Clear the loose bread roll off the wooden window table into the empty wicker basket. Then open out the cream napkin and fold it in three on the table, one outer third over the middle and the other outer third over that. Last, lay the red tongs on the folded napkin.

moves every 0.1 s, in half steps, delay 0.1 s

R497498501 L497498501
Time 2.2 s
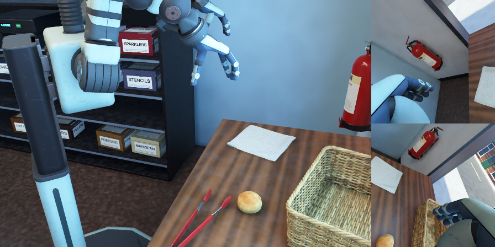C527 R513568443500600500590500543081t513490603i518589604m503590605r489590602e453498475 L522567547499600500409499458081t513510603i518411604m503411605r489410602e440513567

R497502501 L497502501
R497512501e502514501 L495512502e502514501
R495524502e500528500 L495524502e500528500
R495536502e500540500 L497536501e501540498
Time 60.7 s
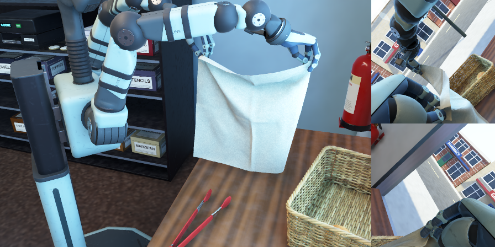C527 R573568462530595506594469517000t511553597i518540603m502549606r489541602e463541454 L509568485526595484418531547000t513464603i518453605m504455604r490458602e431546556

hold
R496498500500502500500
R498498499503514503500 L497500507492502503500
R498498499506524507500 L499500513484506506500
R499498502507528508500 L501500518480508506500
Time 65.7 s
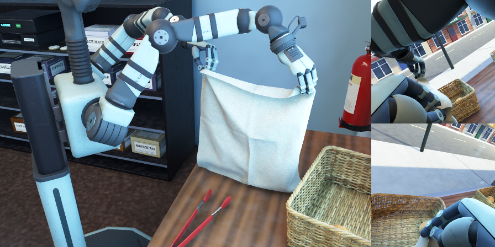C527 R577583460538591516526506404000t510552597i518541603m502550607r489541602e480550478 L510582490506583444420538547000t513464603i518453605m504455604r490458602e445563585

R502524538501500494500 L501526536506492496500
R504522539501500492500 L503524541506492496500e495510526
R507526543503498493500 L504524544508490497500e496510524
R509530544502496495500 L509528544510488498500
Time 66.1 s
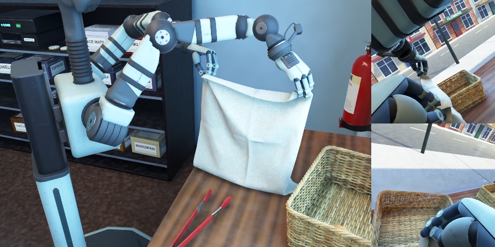C527 R579588469543589517527506404000t510552597i518541603m502550607r489541602e480551481 L512588499512585449418537543000t513464603i518453605m504455604r490458602e444565590

R511532543501494494500 L510532542513486501500
R511534543501494492500 L512534541514486502500
R513536543503492493500 L512536541516486503500
R514536542502490495500 L516538542515484505500
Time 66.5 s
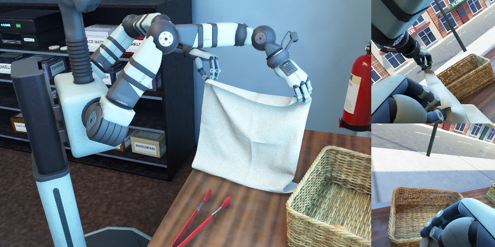C527 R582596479546586521532506405000t510552597i518541603m502550607r489541602e481552482 L515596508515590460413532538000t513464603i518453605m504455604r490458602e442564592

R517540541502488495500 L517540541515484505500
R517540541503488493500 L517540541517484506500
R517538541503490493500 L517540541516484507500
R513536539503490493500 L514536537515486507500
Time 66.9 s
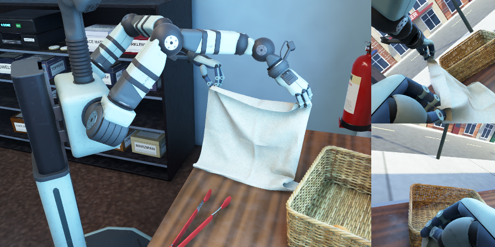C527 R586605488548584526540506409000t510552597i518540603m502550607r489541602e484555483 L519605518515595473408523531000t513464603i518453605m504455604r490458602e442563590

R506522525 L507522523510492502500
L500506509
hold
hold
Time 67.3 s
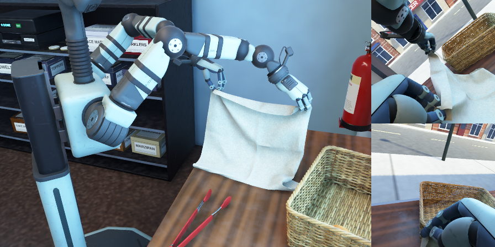C527 R588608491549583528542506410000t510552597i518540603m502550607r489541602e485556484 L521608521515596477406521528000t513464603i518453605m504455604r490458602e442563590

hold
hold
L498500499
hold
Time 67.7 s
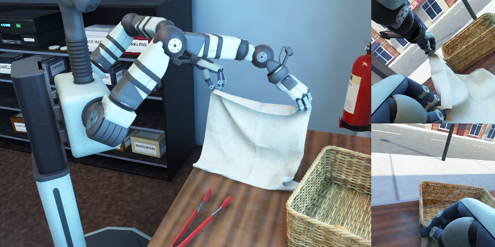C527 R587608491549583528542506410000t510552597i518540603m502550607r489541602e485556484 L521608521515596477406521528000t513464603i518453605m504455604r490458602e442563589

L498498499
hold
hold
hold
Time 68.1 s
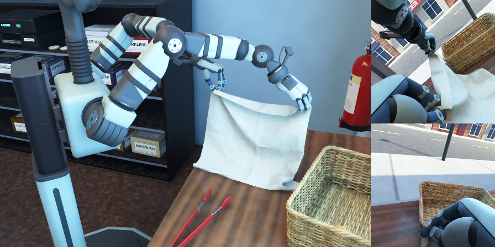C527 R587608491549583528542506410000t510552597i518540603m502550607r489541602e485556484 L521608521515596477406521528000t513464603i518453605m504455604r490458602e443563589

R511504525499498497500 L509504519504496502500
R523508546501494494500 L519510540508490501500
R529512557501494492500 L524512548508488501500
R527512556501494492500 L525512546508488501500e509510500
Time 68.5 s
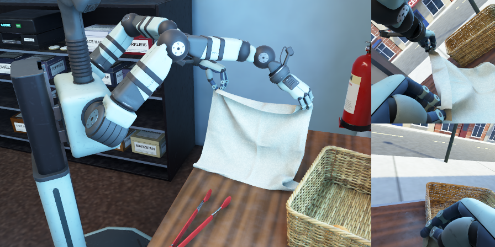C527 R592610499550581530545505411000t510552597i518540603m502550607r489541602e488561488 L525610527515597482405519524000t513464603i518453605m504455604r490458602e443563589

R524516553501492492500 L524518544509488500500
R524522548502492490500 L521524540509488500500
R521530545504492491500 L519532541507490499500
R520536544505492489500 L519540541507490499500
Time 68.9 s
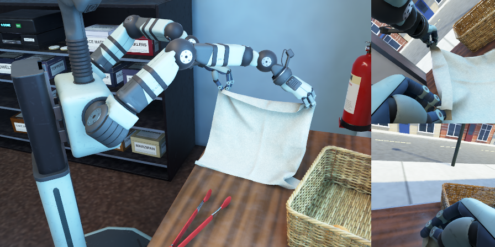C527 R598615510553577535551504414000t510552597i518540603m502550607r489541602e492568493 L530616537516598490403518517000t513464603i518453605m504455604r490458602e445565589

R519540541505492489500 L519544541507490499500
R518542539507492490500 L518546539507490499500
R518544539507492490500 L518546539507490499500
R517544536507492490500 L517548536506490501500
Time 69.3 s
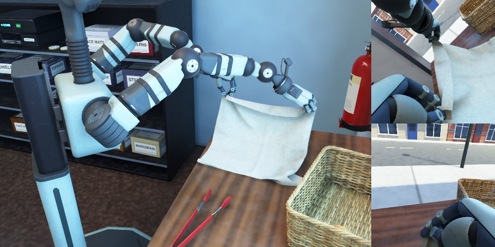C527 R602624518556572540555504417000t510552597i518540603m502550607r489541602e495574495 L534625545517598495402517511000t513464603i518453605m504455604r490458602e446568590

R516544533508492488500 L517546536504492502500
R513546530508492488500 L517548536503492503500
R512548532510490487500 L517548536502492505500
R511548529510490487500 L515548535500492504500
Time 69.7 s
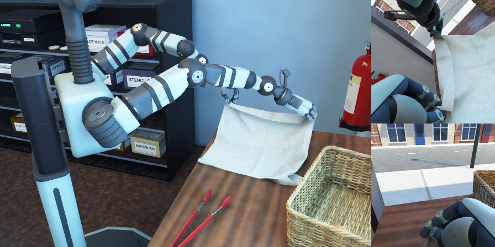C527 R606634526559565548561504421000t510552597i518540603m502550607r489541602e499583497 L539636553515599499401515505000t513464603i518453605m504455604r490458602e449573591

R511548525510490487500 L514548533500492504500e519538506
R511548525508490488500 L514552533500494504500
R508544521509488489500 L513554530
R506542516509488491500 L512556527500498500500
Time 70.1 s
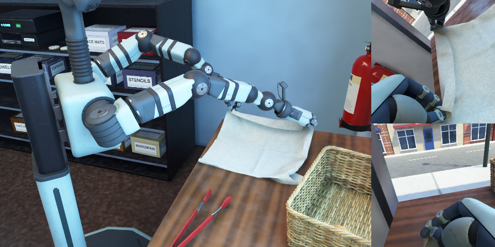C527 R609646533560555558568504427000t510552597i518540603m502550607r489541602e503594497 L543649561511599500401511501000t513464603i518453605m504455604r490458602e454582593

R504540511509488491500 L510556526500498500500
R504538511509490491500 L510554522
R502520505505494494500 L505532513
L498510504
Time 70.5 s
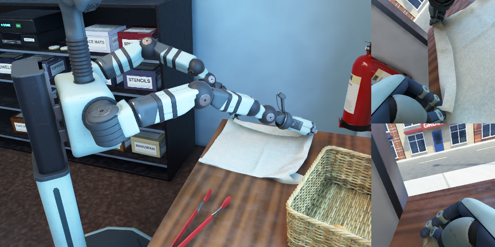C527 R611654536558549565573504432000t510552597i518540603m502550607r489541602e505602496 L545659565511599500401511500000t513464603i518453605m504455604r490458602e455588594

hold
R495496498
L497498501
hold
hold
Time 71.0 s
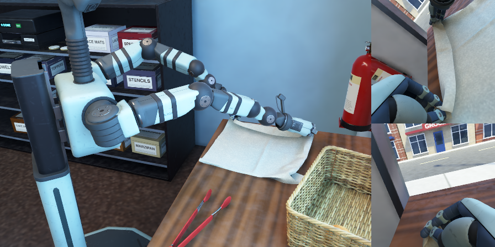C527 R611653536558548565573503432000t510552597i518540603m502550607r489541602e505602496 L545659565511599500401511500000t513464603i518453605m504455604r490458602e455588594

R496498498
hold
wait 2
R490482489503512508500 L491476487500504500500
R482466481507522519500 L485454476500506500500
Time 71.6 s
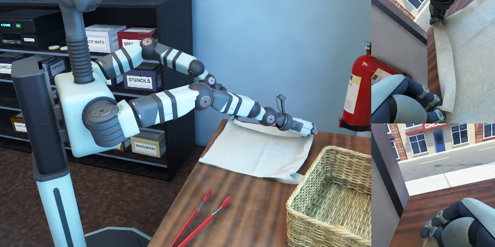C527 R611653535559549564571506430000t510552597i518540603m502550607r489541602e504600496 L544658564511599500401511501000t513464603i518453605m504455604r490458602e455587594

R479454478509526519500 L480444471500506500500
R478458475509526519500 L478446470500506500500
R480460476511526520500 L480448471500508500500
R481458474511526518500 L480446471497508501500e490478498
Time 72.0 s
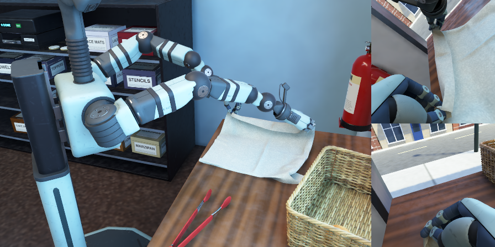C527 R607644529563555555554521418000t510552597i518540603m502550607r489541602e502591496 L540646558511599499401511506000t513464603i518453605m504455604r490458602e452579593

R480452471510524518500 L480444467496508498500e488480501
R476448465509522519500 L477442463495510498500
R474442460508522521500 L477438459491512496500
R474442455508520521500 L477440459489512495500
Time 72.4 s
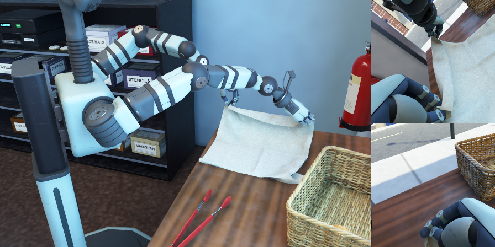C527 R603633522563560548535533412000t510551597i518540603m502550607r489541602e500583494 L536634550512599494402513513000t513464603i518453605m504455604r490458602e449574594

R477438454508518521500 L475438458487514494500
R476440456509518519500e491478496 L475438458488514497500
R475440454509518519500 L475438458488512497500
R472442455508516517500 L476440456486512496500
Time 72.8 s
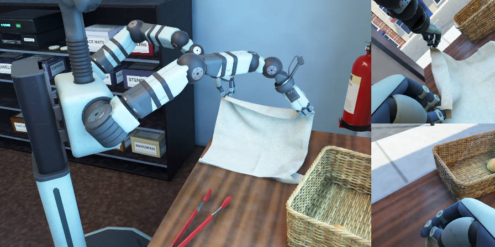C527 R599622513561566544520541411000t510551597i518541603m502550607r489541602e499578492 L532622542514598485404517520000t513464603i518453605m504455604r490458602e445570595

R474440451507514514500 L476438456486514496500
R473440453505512513500 L476440456488512497500
R473442453504512511500 L474442455488512497500
R473442453502510510500 L475442454486512496500e496494498
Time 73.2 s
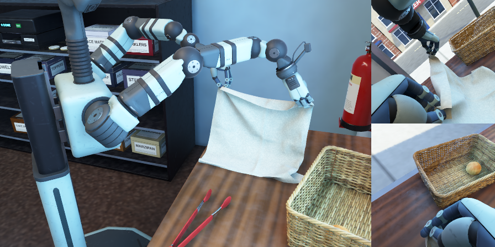C527 R594608502558571541504547412000t510551597i518541603m502550607r489541602e496571489 L527608531515595473407522528000t513464603i518453605m504455604r490458602e442566595

R472442450500508509500 L474442455486512496500e498496499
R472442450500508509500 L474442455488512497500e498494495
R471442452499510506500 L474442455488512497500
R473442453499510506500i499496498 L475444454488512497500
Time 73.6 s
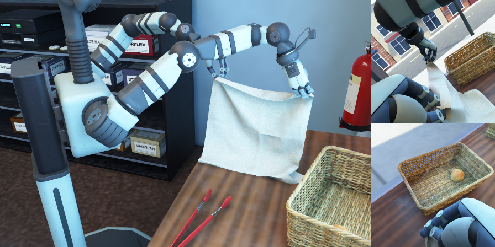C527 R588595491556574537495547412000t510551597i518541603m502550607r489541602e494566486 L522595520514592463410528534000t513464603i518453605m504455604r490458602e441564594

R473446453501508507500 L476446456488510497500
R474452451 L477450454490510498500
R474454451501502503500 L477454454490510498500
R474456451499502502500 L475456454490510498500
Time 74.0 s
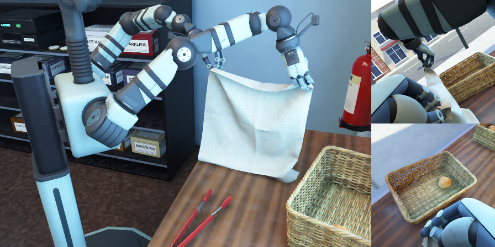C527 R584584480554576535490547413000t510552597i518541603m502550607r489541602e492562482 L517584510513588455413532538000t513464603i518453605m504455604r490458602e440561591

R475460454 L476460456491510500500
R475460454 L478460457491510500500
R475460454 L479460455492508499500
R475460454 L477460454492508499500
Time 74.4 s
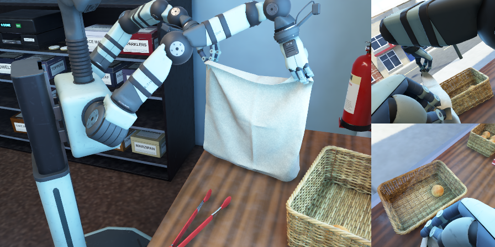C527 R579575469554577534490547412000t510552597i518541603m502550607r489541602e489557478 L513575500510585449416535542000t513464603i518453605m504455604r490458602e441559586

R475462454 L476460456492508499500
R476462456 L479462460492508499500
R484476473 L487478476
L493492492498502499500
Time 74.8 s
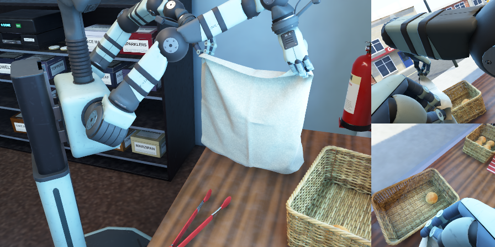C527 R575568460554576534490547412000t510552597i518541603m502550607r489541602e487555474 L509568491508583444419537545000t513464603i518453605m504455604r490458602e441557581

L497498503
hold
hold
hold
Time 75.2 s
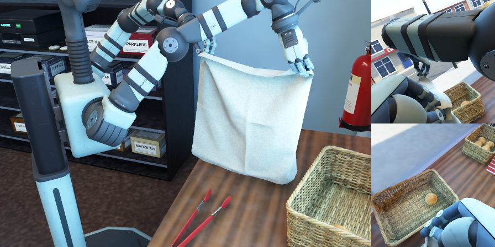C527 R576568461554577534490547412000t510552597i518541603m502550607r489541602e487555474 L509568491508582444419538545000t513464603i518453605m504455604r490458602e441557581

hold
R495498502 L496498500
hold
R495498502
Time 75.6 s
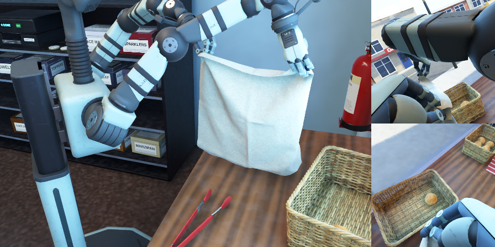C527 R575568461554577534490547412000t510552597i518541603m502550607r489541602e487554474 L509568491508583444419538545000t513464603i518453605m504455604r490458602e441557581

hold
hold
hold
hold
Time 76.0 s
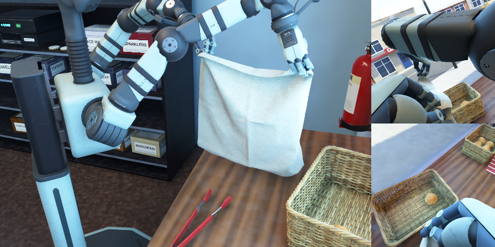C527 R575568461554577534490547412000t510552597i518541603m502550607r489541602e486554474 L509568491508583444419538545000t513464603i518453605m504455604r490458602e441557581

hold
hold
hold
hold
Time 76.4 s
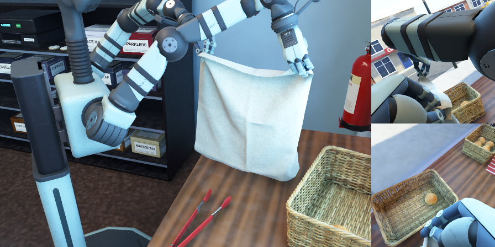C527 R575568461554577534490547412000t510552597i518541603m502550607r489541602e486554474 L509568491508583444419538545000t513464603i518453605m504455604r490458602e441557581

hold
hold
hold
hold
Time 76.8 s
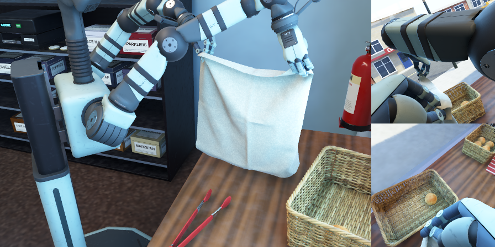C527 R575568461554577534490547412000t510552597i518541603m502550607r489541602e486554474 L509568491508583444419538545000t513464603i518453605m504455604r490458602e441557581

hold
hold
hold
hold
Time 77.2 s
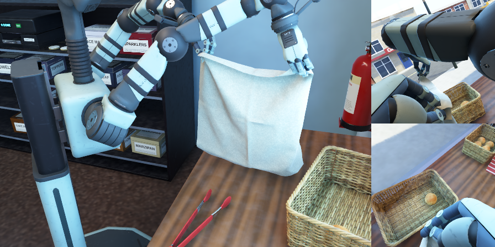C527 R575568461554577534490547412000t510552597i518541603m502550607r489541602e486554474 L509568491508583444419538545000t513464603i518453605m504455604r490458602e441557581

hold
hold
hold
hold
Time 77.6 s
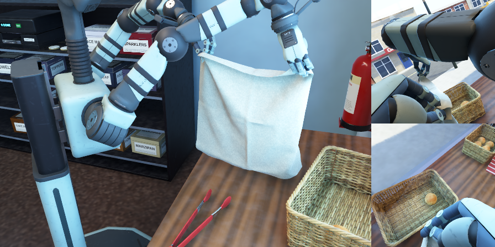C527 R575568461554577534490547412000t510552597i518541603m502550607r489541602e486554474 L509568491508583444419538545000t513464603i518453605m504455604r490458602e441557581

hold
hold
hold
hold
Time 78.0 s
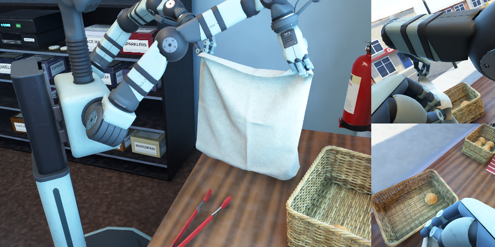C527 R575568461554577534490547412000t510552597i518541603m502550607r489541602e486554474 L509568491508583444419538545000t513464603i518453605m504455604r490458602e441557581

hold
hold
hold
hold
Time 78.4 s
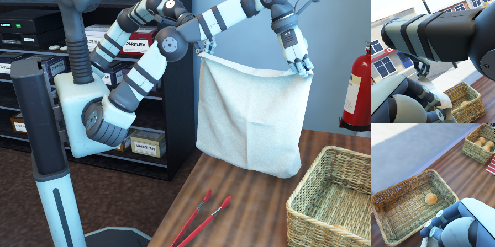C527 R575568461554577534490547412000t510552597i518541603m502550607r489541602e486554474 L509568491508583444419538545000t513464603i518453605m504455604r490458602e441557581

hold
hold
hold
hold
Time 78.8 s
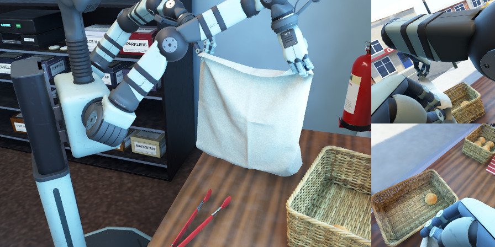C527 R575568461554577534490547412000t510552597i518541603m502550607r489541602e486554474 L509568491508583444419538545000t513464603i518453605m504455604r490458602e441557581

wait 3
R497510501 L500494504497502501500
R500520500 L505490504495502502500
R500524500 L505490504495502502500
R500524500 L505490504495502502500
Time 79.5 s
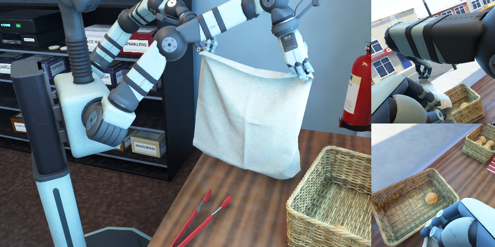C527 R576571460554577534490547412000t510552597i518541603m502550607r489541602e486554474 L510567492506581442419538544000t513464603i518453605m504455604r490458602e441558582

R498524499 L505490504495502502500
R498522499 L505490504497502503500
R498514499 L501492503497502503500
hold
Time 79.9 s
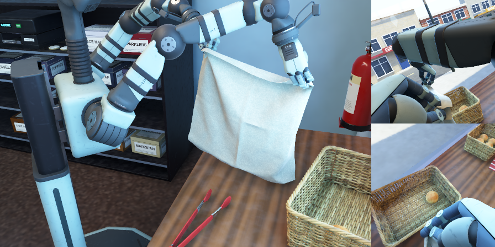C527 R577577460554577534490547412000t510552597i518541603m502550607r489541602e485553472 L511565492503579439419537545000t513464603i518453605m504455604r490458602e442559581

hold
hold
hold
hold
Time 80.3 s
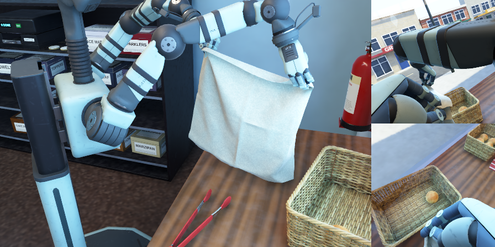C527 R576577460554576534490547412000t510552597i518541603m502550607r489541602e485553472 L511565492503579439419538545000t513464603i518453605m504455604r490458602e443559581

R497498503
hold
R497498503
hold
hold
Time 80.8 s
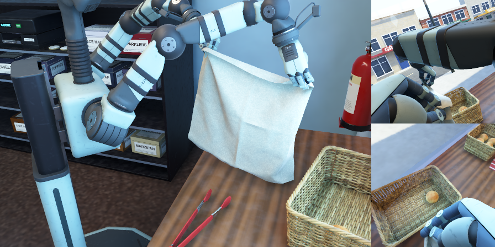C527 R577577460554577534490547412000t510552597i518541603m502550607r489541602e485553472 L511565492503579439419538544000t513464603i518453605m504455604r490458602e443559581

hold
R497500501 L497502501
R503510499501502498500 L505512498
R511522496 L511522494
R512528497499502497500 L513528495
R510526502499502497500 L511532500e518522504
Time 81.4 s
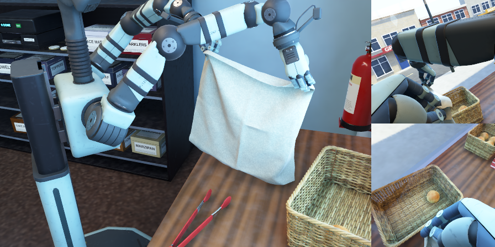C527 R579580460556576534489547412000t510552597i518541603m502550607r489541602e486554471 L513568491503579439419538545000t513464603i518453605m504455604r490458602e445561581

R504520515499502497500 L502534510e515524516
R501518522 L494536517e510522526
R497518527 L492540523501500498500
R496518529 L494542524
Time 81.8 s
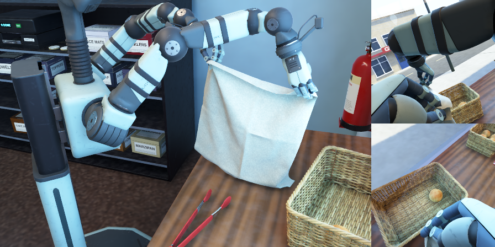C527 R581585463557575533489547412000t510551597i518541603m502550607r489541602e486554472 L514576493503579439419538545000t513464603i518453605m504455604r490458602e446565586

R499518530 L496540524503496499500
R502520534 L498538530505494498500
R504520539 L500536535508490497500
R504518544 L501532536511488496500
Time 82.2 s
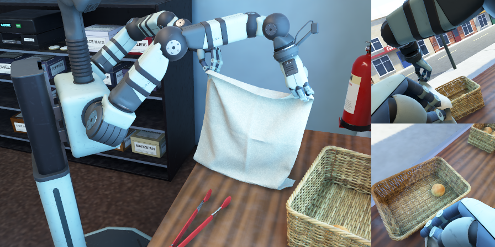C527 R581590470557575533489547412000t510551597i518541603m502550607r489541602e487555475 L514586499506581441418537543000t513464603i518453605m504455604r490458602e445568592

R505520546 L502532538511486494500
R506520545501500498500 L502534538511486494500
R509524544 L504534539512486497500
R511526544 L507534538515484500500
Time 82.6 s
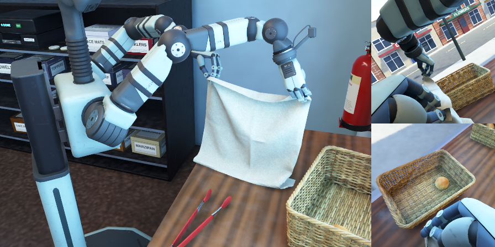C527 R583594478557575533489547412000t510551597i518541603m502550607r489541602e488557479 L516592507514584448415537538000t513464603i518453605m504455604r490458602e443567595

R512530545501498498500 L509534539516482503500
R512532545 L511534538515482505500e501500498
R514534546501498498500 L513536539515484507500
R516534547501498498500 L515536540515484507500
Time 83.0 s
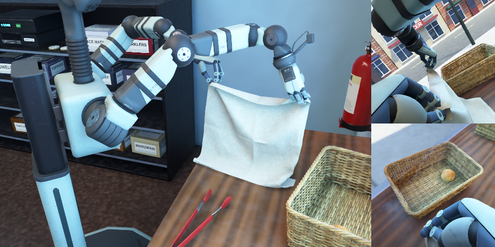C527 R587602489557574534491548413000t510551597i518541603m502550607r489541602e493564485 L519601516518591462410531530000t513464603i518453605m504455604r490458602e442566595

R514534546501498498500 L514536542516482507500
R512530541503498499500 L512532536516484507500
R506518525 L505518522509490504500
hold
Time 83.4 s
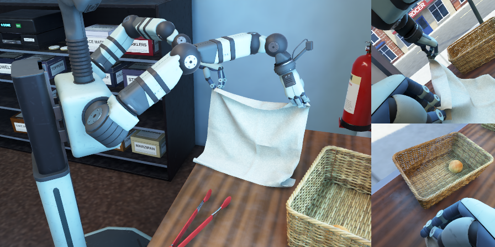C527 R590609498557574536492548413000t510551597i518541603m502550607r489541602e495570489 L522608524517595473406524523000t513464603i518453605m504455604r490458602e442565593

R496498500
hold
hold
hold
